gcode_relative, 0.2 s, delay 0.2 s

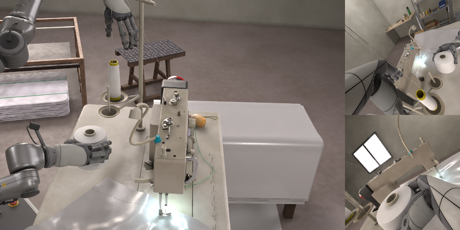R 512 273 145, -50 80 -34, 85 53 0, 100, tips 9 -9 133, 25 107 136, 7 107 136, -11 106 131. L 344 503 375, 0 0 -100, -100 0 0, 104, tips 9 10 133, 25 -112 135, 6 -113 135, -11 -113 131. Camera 1454 -293 936, -61 59 -53, 67 74 5

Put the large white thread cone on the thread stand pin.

T1 G91 G1 X-0.4 Y1.4 Z21.3 A0.0 B0.0 C0.0 S84.8
